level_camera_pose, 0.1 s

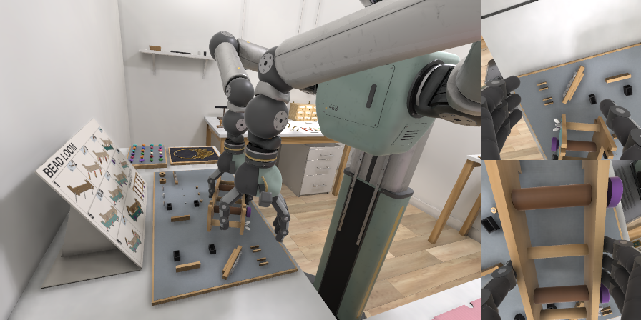R 1 369 629, 0 100 0, 100 0 -2, 94, tips 0 -59 145, 23 53 147, 0 53 146, -23 52 146. L 52 306 401, 0 100 0, -100 0 2, 97, tips 0 58 145, 23 -57 147, 0 -57 147, -23 -57 146. Camera 456, 3 37 93, 100 -9 0
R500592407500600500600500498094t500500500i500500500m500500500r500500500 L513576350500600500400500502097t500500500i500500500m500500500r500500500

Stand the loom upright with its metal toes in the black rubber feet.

R500590407500600500600500498079t500529499i500486500m500486500r500486500 Li500500499
